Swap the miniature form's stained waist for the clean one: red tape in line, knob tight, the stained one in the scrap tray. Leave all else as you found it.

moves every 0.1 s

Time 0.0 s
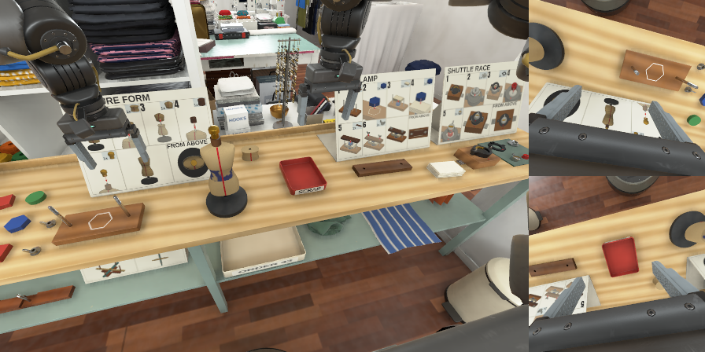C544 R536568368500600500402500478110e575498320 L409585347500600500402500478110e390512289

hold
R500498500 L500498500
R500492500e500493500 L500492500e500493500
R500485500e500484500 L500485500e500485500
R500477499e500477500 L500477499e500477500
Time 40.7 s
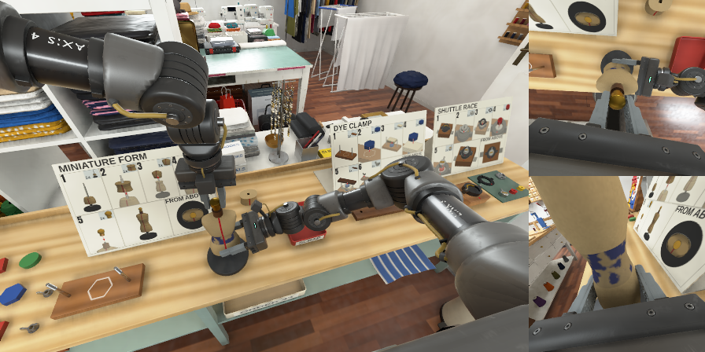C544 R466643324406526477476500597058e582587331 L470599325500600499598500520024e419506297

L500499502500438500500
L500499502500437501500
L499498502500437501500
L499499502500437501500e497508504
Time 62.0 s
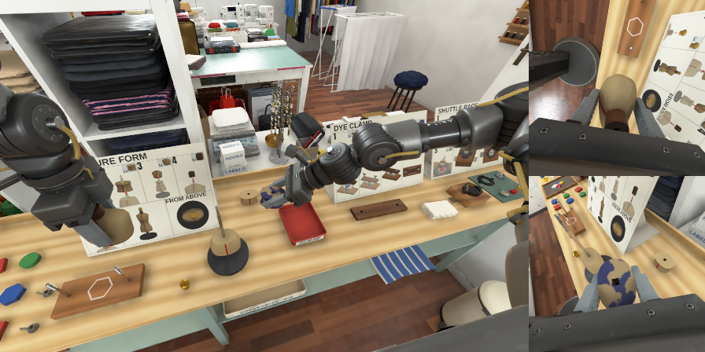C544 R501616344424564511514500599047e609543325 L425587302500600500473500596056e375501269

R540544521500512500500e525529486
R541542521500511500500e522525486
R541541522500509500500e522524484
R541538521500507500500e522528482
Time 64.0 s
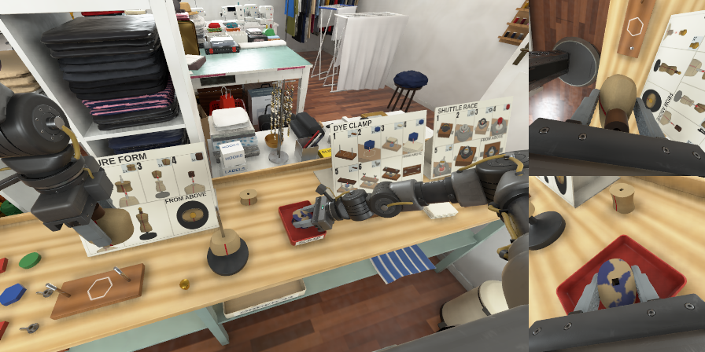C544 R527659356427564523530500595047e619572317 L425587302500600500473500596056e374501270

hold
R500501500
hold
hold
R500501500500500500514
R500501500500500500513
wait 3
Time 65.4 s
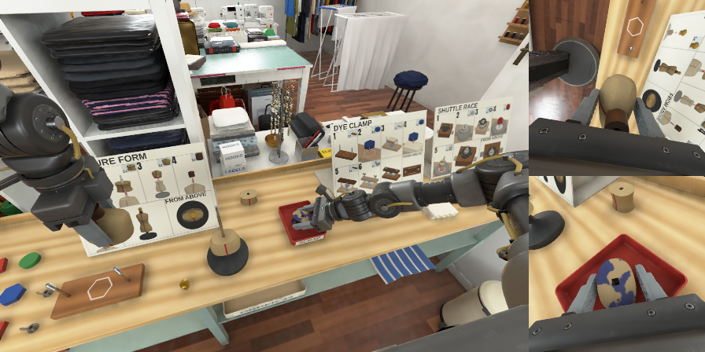C544 R527658356427564523530500595060e619572317 L425587302500600500473500596056e374501269

R499468502500498498500e505476501
R492460505499494496500e496467509
R479462511498489492518
R467473519497484488500
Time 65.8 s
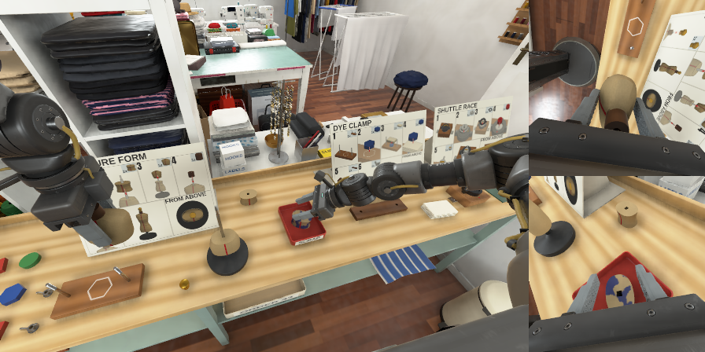C544 R524645358429568517523500597060e617561320 L425587302500600500473500596056e374501270

R459483525498481485500
R457486528499480484500
R457487528500481484500
R456490528500482485500
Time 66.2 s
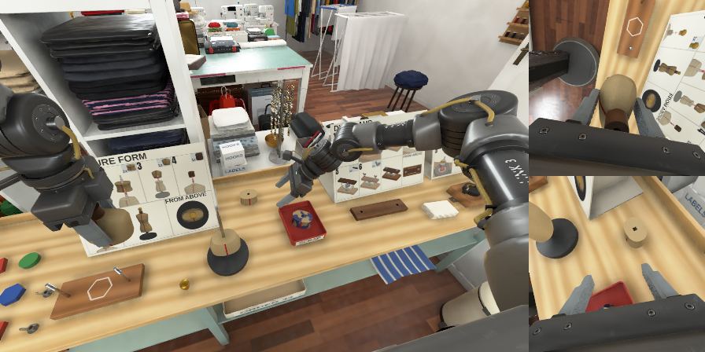C544 R508639368442581499497500600078e592550334 L425587302500600500473500596056e375501269

R455497527501486488500
R454505529501490492500
R459511526501494495500
R467513522501497497500
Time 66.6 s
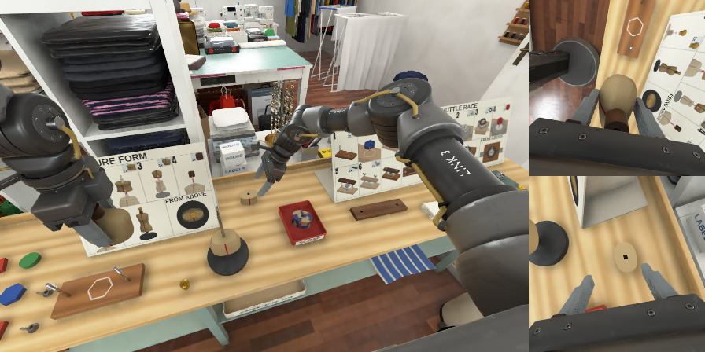C544 R491640379453588491482501598078e561550340 L425587302500600500473500596056e375501270

R479511514501499499500
R491506507
hold
R501499500
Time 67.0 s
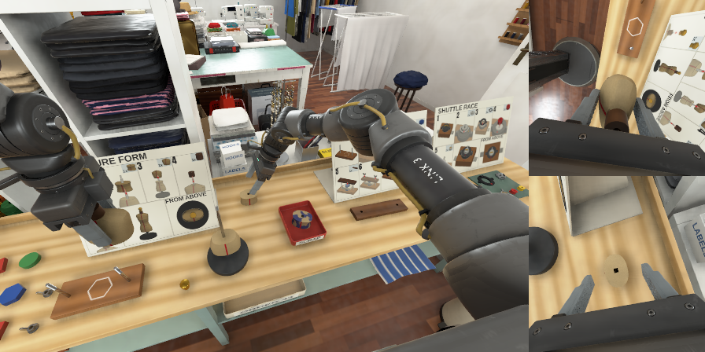C544 R485642383454588491481500598078e551553339 L425587302500600500473500596056e375501269

hold
R499501500
R497508498
R496516496
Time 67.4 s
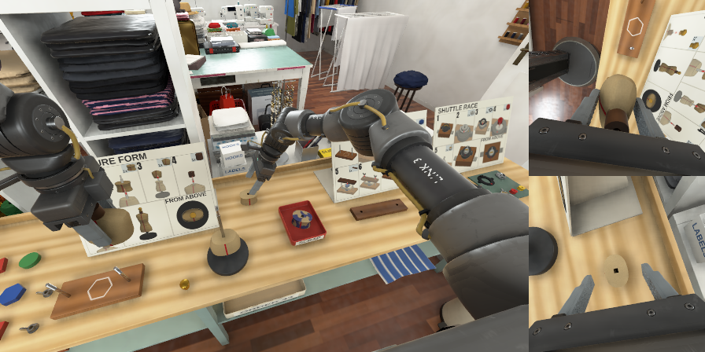C544 R485643383454588491481500598078e551554339 L425587302500600500473500596056e375501269

R495521496
R495522496
R496520497
R497518498
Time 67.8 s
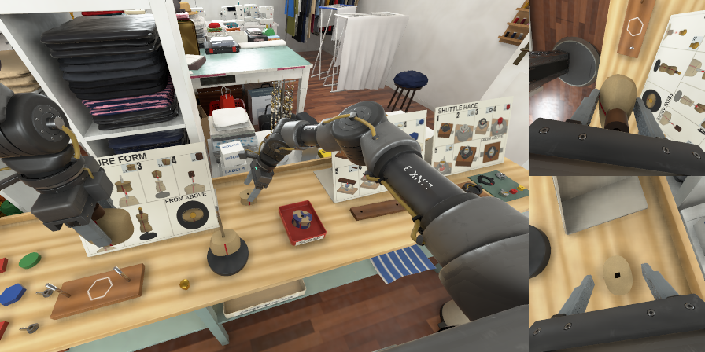C544 R483652381454588491481500598078e548560339 L425587302500600500473500596056e375501269

R498516499
R498515498
R499509499
hold
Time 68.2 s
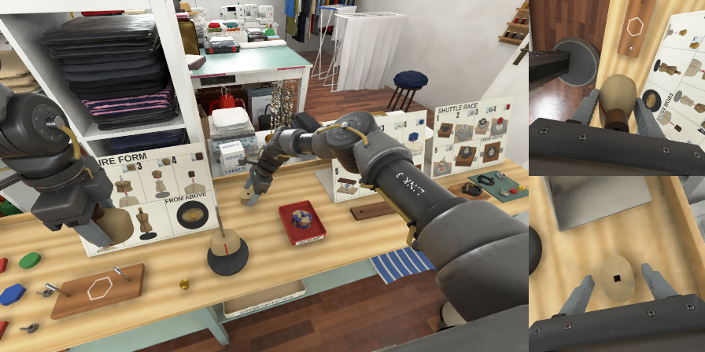C544 R482657381454588491481500598078e546564338 L425587302500600500473500596056e375501269

hold
R500500500500500500460
R500500500500500500460
R500500500500500500460
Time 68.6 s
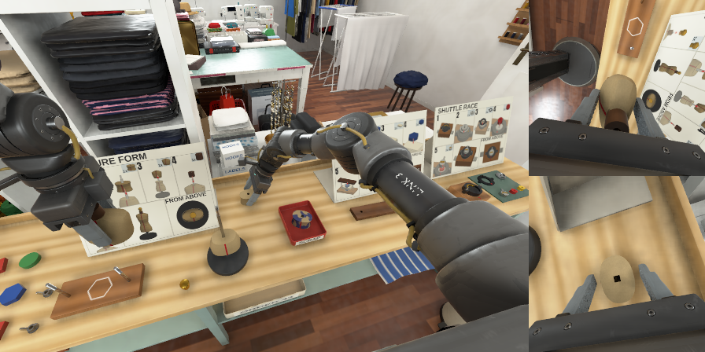C544 R482657381454588491481500598063e546565338 L425587302500600500473500596056e375501269

R500499500500500500460
R500499500500500500460
R500499500500500500490
R500500500500500500490
R500500500500500500490
hold
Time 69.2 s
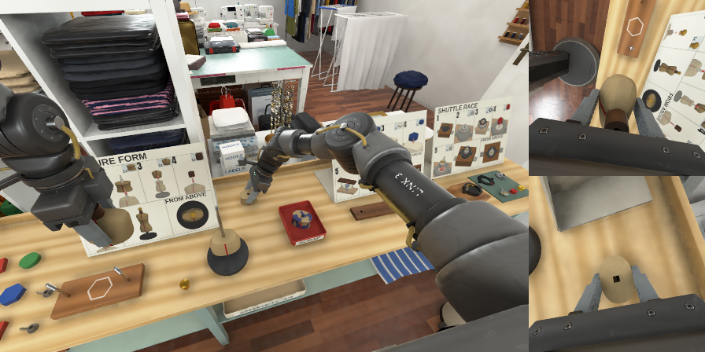C544 R482657381454588491481500598047e546565338 L425587302500600500473500596056e375501269

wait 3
R501487500
R502474499
R507460494
R512454486
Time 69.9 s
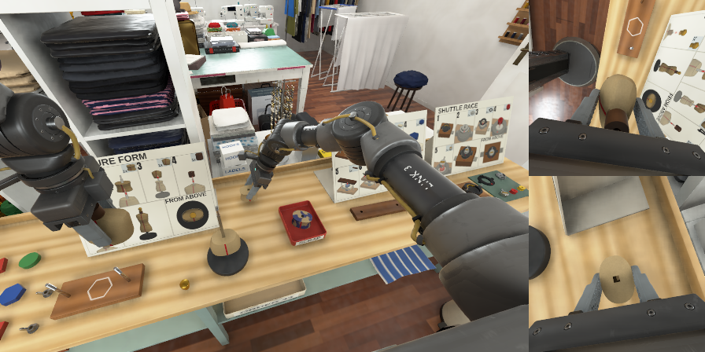C544 R483649380454589491481500598047e550557339 L425587302500600500473500596056e375501269

R519455476
R524460468
R517460465
R506454467500499500500
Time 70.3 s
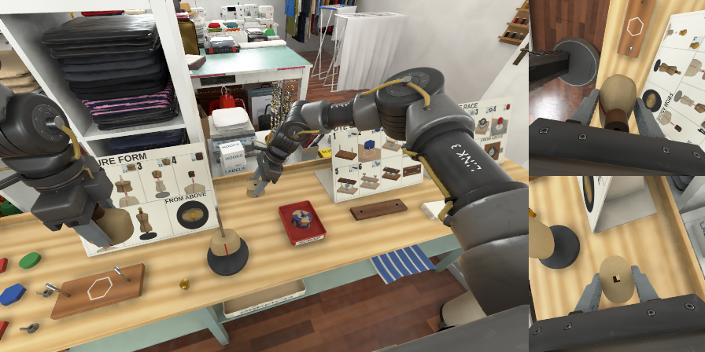C544 R490632370454588492481499598047e567542339 L425587302500600500473500596056e374501269

R494451470500498500500e513463493
R487451471e505464492
R484452472e500466492
R485453472499499500500e499469491
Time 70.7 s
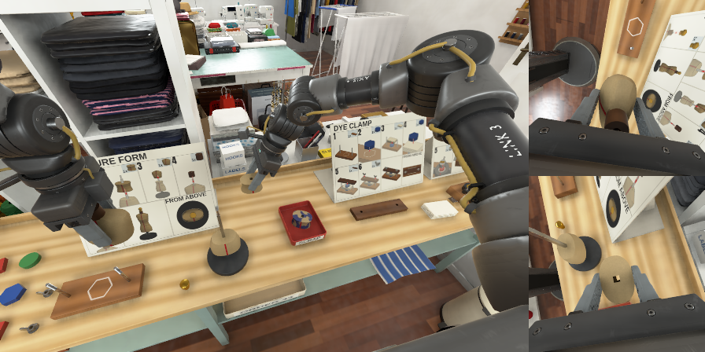C544 R487614359454589491480499598047e571529336 L425588302500600500473500596056e375501270

R485452472
R485454471499498500500
R482459467
R480469463500498500500
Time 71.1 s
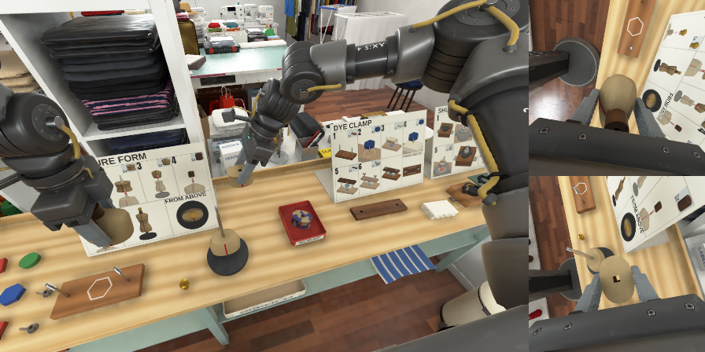C544 R480596347454588490478500598047e570517332 L425587302500600500473500596056e374501269

R478481459
R478490459
R480497460499499500500
R483499464
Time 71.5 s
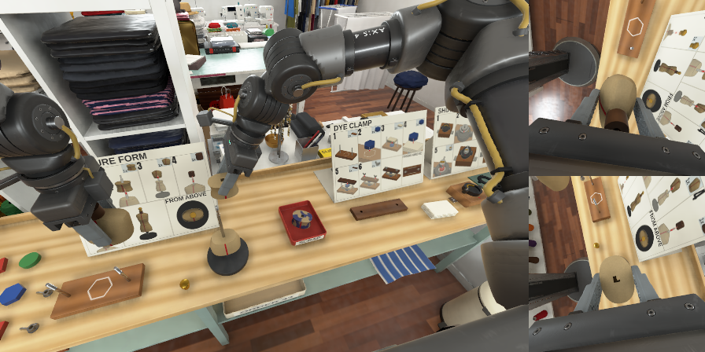C544 R472590331455588490477500597047e565513330 L425587302500600500473500596056e375501270

R488504475500499500500
R493508486500499500500e491500501
R497507494
hold
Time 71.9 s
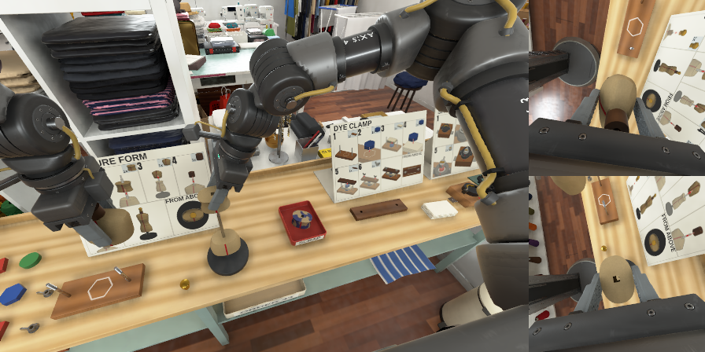C544 R468593324455588489475500597047e560513331 L425588302500600500473500596056e375502270

hold
hold
hold
R500500500
R501501501
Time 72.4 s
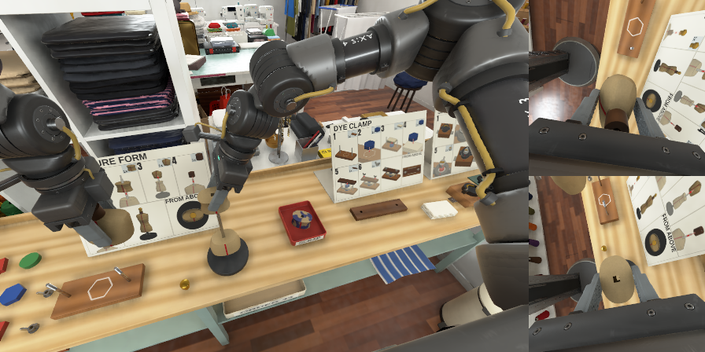C544 R468593324455588489475500597047e560513331 L425588302500600500473500596056e375502270

R501503501
R501504500
R501505500
R500505499
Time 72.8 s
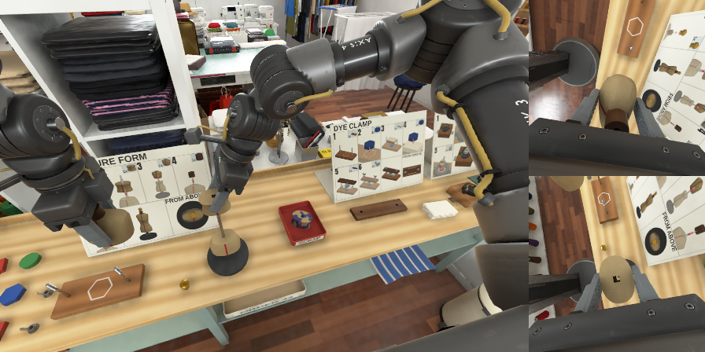C544 R469595324455588489475500597047e560514331 L425588302500600500473500596056e374502270

R500506499
R500506499
R500506500
R500505500
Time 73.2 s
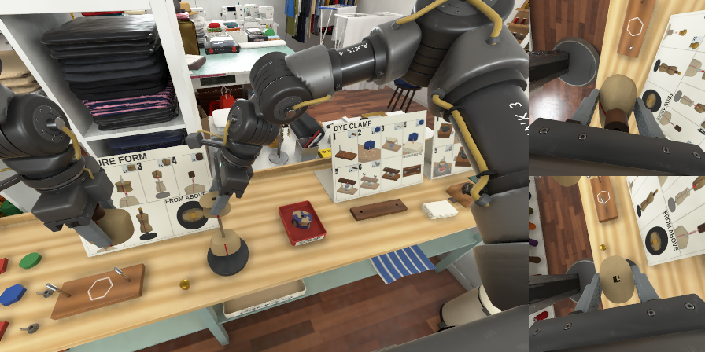C544 R468597324455588489475500597047e560516332 L425588302500600500473500596056e375502270

R500505500
R501506500
R501506500
R501506500
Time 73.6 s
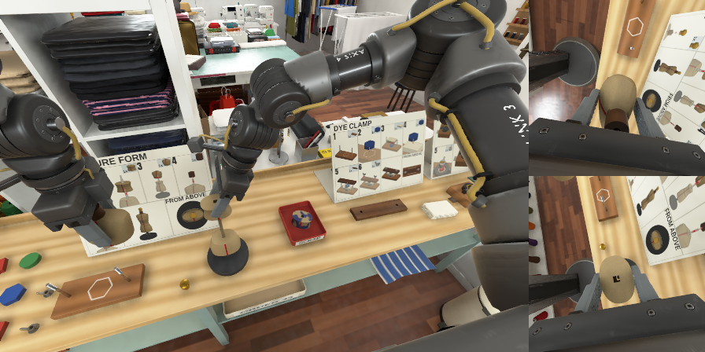C544 R469600324455588489475500597047e560517332 L425588302500600500473500596056e375502270

R501506500
R500506500
R500505500
R500505500
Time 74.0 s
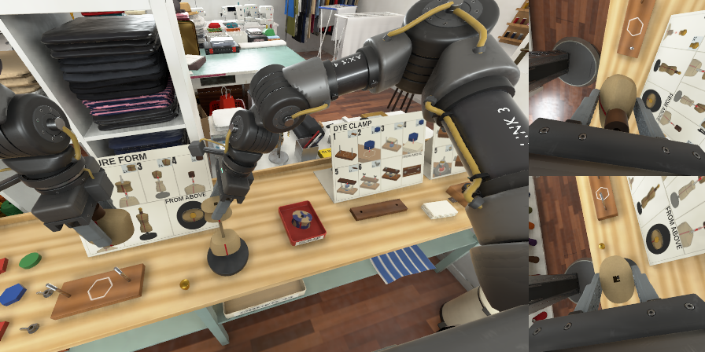C544 R469602324455588489475500597047e559519333 L425588302500600500473500596056e375502270

R500506500
R500506500
R501505500
R501505500
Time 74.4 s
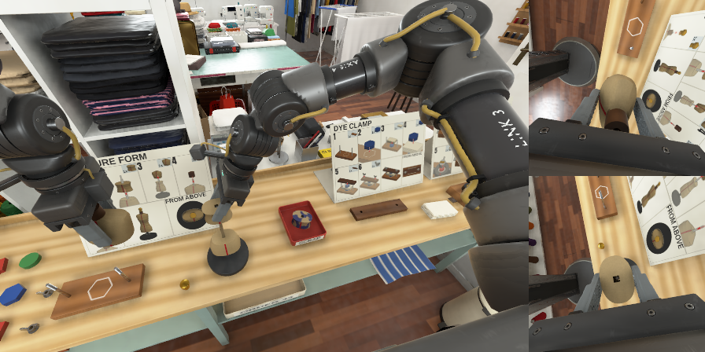C544 R468604325454588489475500597047e559520334 L425588302500600500473500596056e375502270

R501505500
hold
hold
hold
R501510500
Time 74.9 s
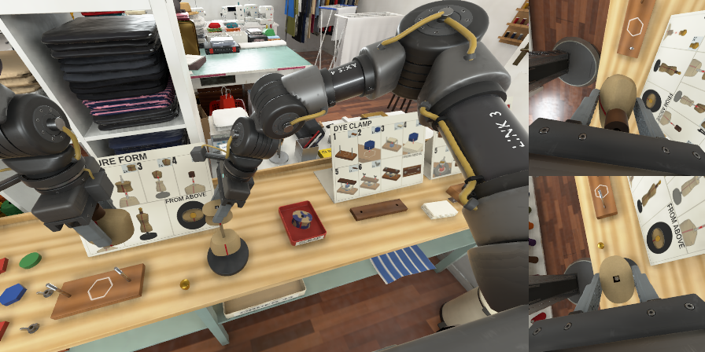C544 R469605325454588489475500597047e559521334 L425588302500600500473500596056e375502270

R500522500
R500533500
R500537499e494524507
R501538499e494524506
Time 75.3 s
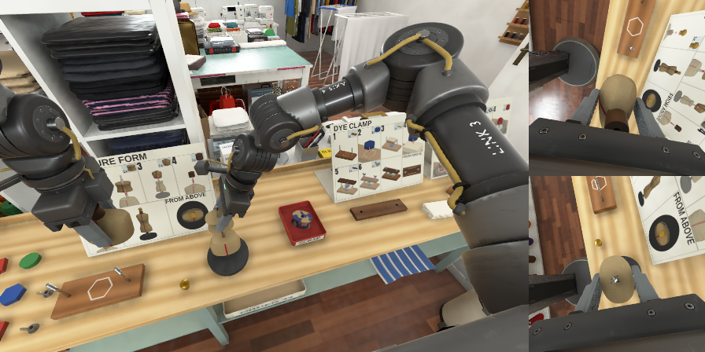C544 R468616324455588488475500597047e557529336 L425588302500600500473500596056e375502269

R501534499
R501525499
R501516499
R501510499
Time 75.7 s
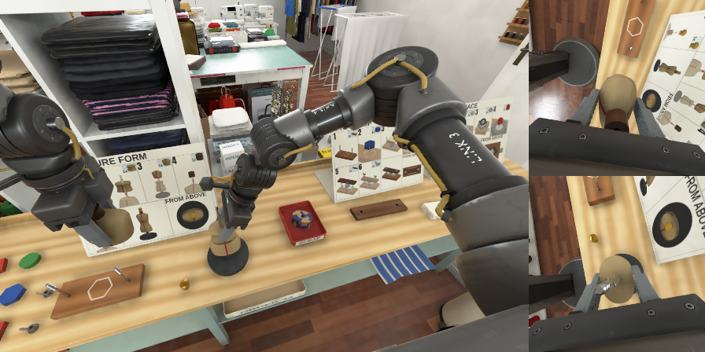C544 R469627324455588489476500597047e555536338 L425588302500600500473500596056e375501269

R501509499
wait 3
R500500500
hold
hold
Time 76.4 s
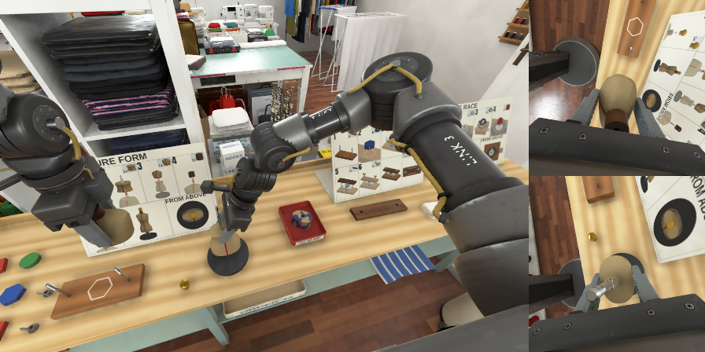C544 R468629325455588489475500597047e555538338 L425588302500600500473500596056e375502270

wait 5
R500500500500500500522
hold
hold
hold
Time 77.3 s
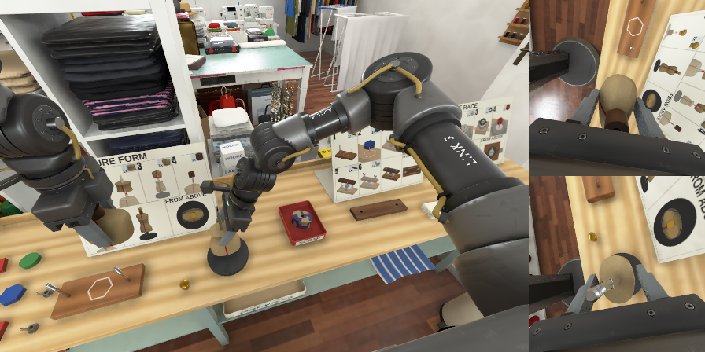C544 R468629325455588489475500597069e555538338 L425588302500600500473500596056e375502270

hold
hold
L502500501
L509501505
L519501510
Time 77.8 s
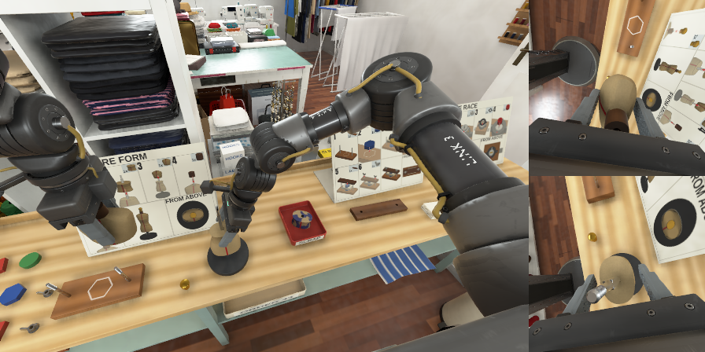C544 R468629325455588489475500597069e555538338 L427588303500600500473500596056e376502271

L531501517500501500500
R503499501 L540501521
R511495503 L545501523
R521490505500500501500 L545501523e541498526
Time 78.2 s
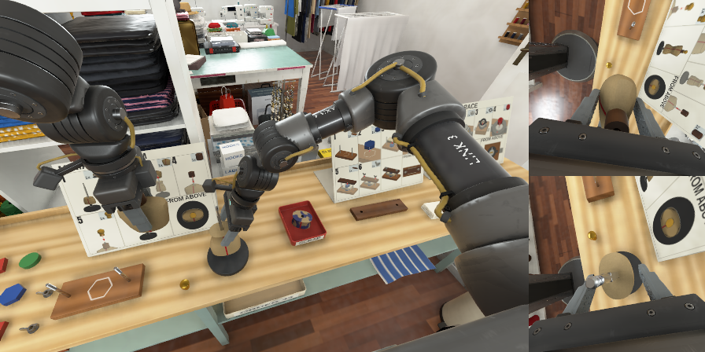C544 R471628325455588489475500597069e556537338 L442588311500600500473500596056e388501281

R532484507499500503500 L545501522e541498523
R540482509498500507522 L544501521e541500521
R545485510496500516500 L544502521e541502520
R546491510494500524500 L543502521e541503518
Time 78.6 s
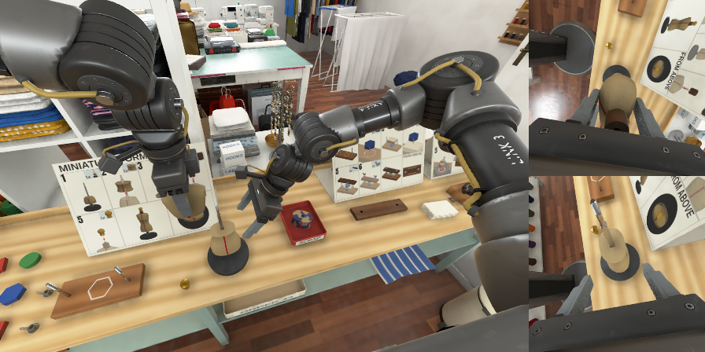C544 R486621329442581486476500597088e578537337 L459589320500600500473500596056e405501290

R546495511492500530500 L538503519e536504515
R541498510491500533500 L531505516e529505512
R523508507490500536500 L518508509
R504517502491501536500 L506509504
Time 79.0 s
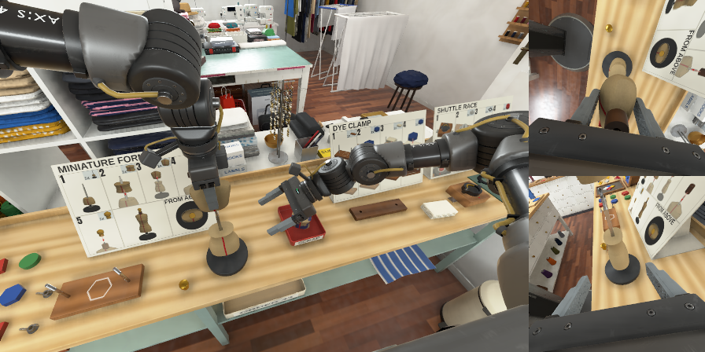C544 R498622332414546478476500597091e609557326 L469592325499600500474500596056e416503295

R489520498494501527500 L499507501
R484517496496501516500
R487509497498500508500
R495504498
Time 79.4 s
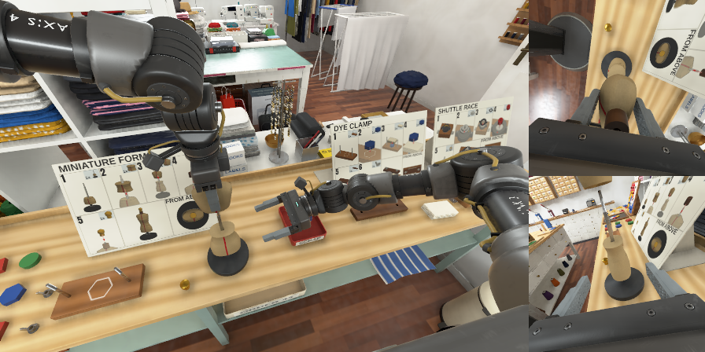C544 R494628331406526477476500597091e610574323 L470593325500600500473500596056e418504296

hold
hold
hold
hold
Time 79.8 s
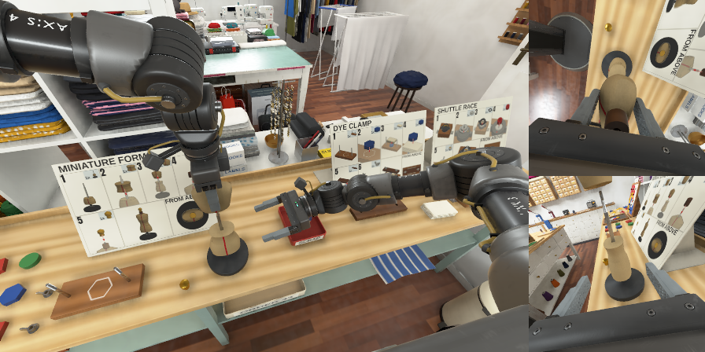C544 R494628331406526477476500597091e610574323 L470593325500600500473500596056e418504296

L500501500
L500502499
L500504498
L500505499
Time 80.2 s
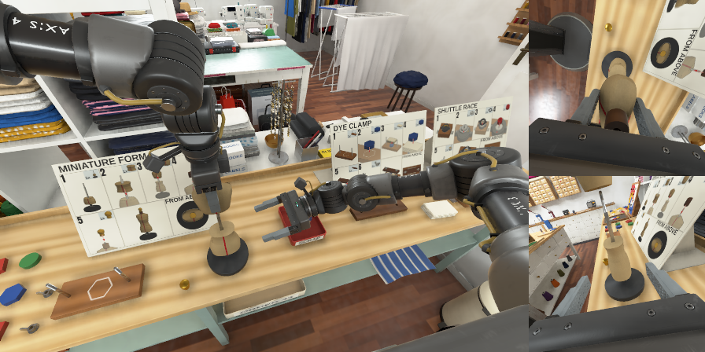C544 R494628331406526477476500597091e609574323 L469594325500600500473500596056e417505296

L500505500
L500505500
L500505500
L500506499
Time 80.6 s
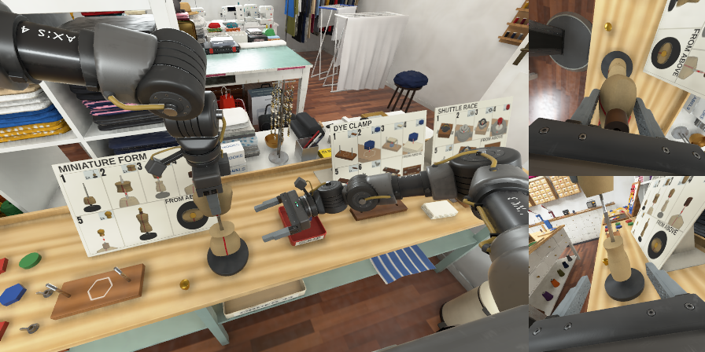C544 R494628331406526477476500597091e610574323 L470596325500600500473500596056e417506297

L500505500
L500505500
L500505500
L500506500
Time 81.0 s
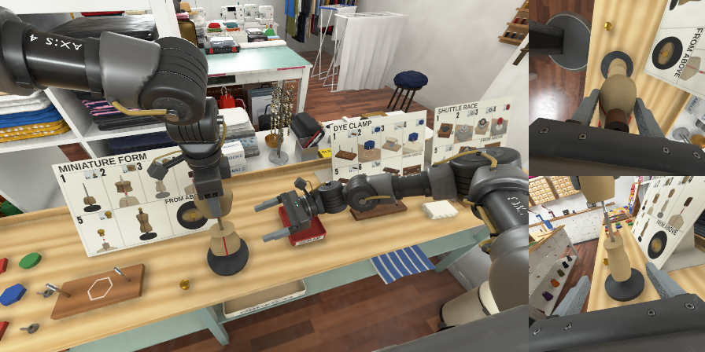C544 R494628331406526477476500597091e610574323 L470599325500600500473500596056e417508298

L500505500
L500505500
L500505500
L500506499
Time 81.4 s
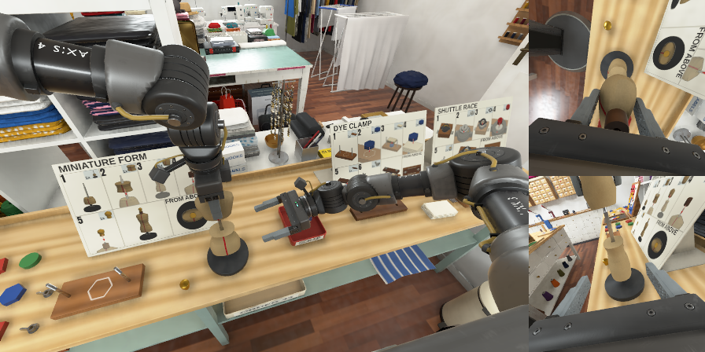C544 R494628331406526477476500597091e610574323 L470601325500600500473500596056e417509299

L500506500
L500506500
L499505499
L499504499
